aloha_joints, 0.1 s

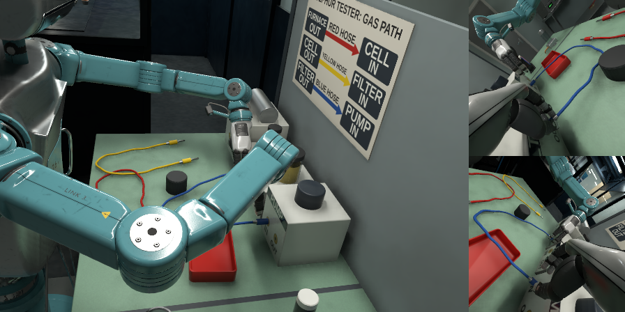R joints 91 39 -71 84 100 -69 -48, 592 -142 116, 16 -1 -99, 8 100 0, 30, tips 15 24 124, 21 69 125, 4 69 125. L joints 86 24 -70 65 102 -69 -62, 609 77 60, 9 -6 -99, 6 100 -6, 7, tips 18 -35 124, 23 -56 126, 4 -57 125. Torso joints 205. Base. Camera 325 -806 656, 25 82 -51, 97 -22 11
[1.507, 0.421, -1.216, 1.136, 1.787, -1.212, -1.081, 0.07, 0.018, -0.035, 0.124, 0.023, -0.056, 0.126, 0.004, -0.057, 0.125, 1.594, 0.679, -1.231, 1.461, 1.739, -1.198, -0.837, 0.31, 0.015, 0.024, 0.124, 0.021, 0.069, 0.125, 0.004, 0.069, 0.125, 0.205, 0.000, 0.000, 0.000]

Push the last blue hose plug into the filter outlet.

[1.508, 0.418, -1.214, 1.120, 1.779, -1.200, -1.089, 0.00, 0.018, -0.052, 0.118, 0.020, -0.043, 0.121, 0.004, -0.051, 0.123, 1.593, 0.674, -1.231, 1.450, 1.741, -1.199, -0.842, 0.31, 0.015, 0.024, 0.124, 0.021, 0.069, 0.125, 0.004, 0.069, 0.125, 0.205, 0.000, 0.000, 0.000]
